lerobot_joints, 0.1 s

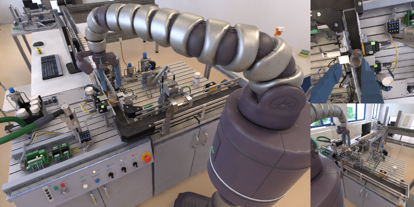R joints -3 28 12 3 -3 28 23, 719 -189 1034, 2 -2 -100, 70 71 -1, 58. Torso joints 405. Camera 219 498 1604, 24 -73 -64, -95 -31 -1
{"j1.pos": -3.4, "j2.pos": 28.3, "j3.pos": 12.5, "j4.pos": 2.6, "j5.pos": -3.1, "j6.pos": 27.5, "j7.pos": 23.4, "grip.pos": 50, "t1.pos": 405.0}

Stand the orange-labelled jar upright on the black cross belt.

{"j1.pos": -3.6, "j2.pos": 28.1, "j3.pos": 12.6, "j4.pos": 3.2, "j5.pos": -3.0, "j6.pos": 26.7, "j7.pos": 23.7, "grip.pos": 50, "t1.pos": 405.0}
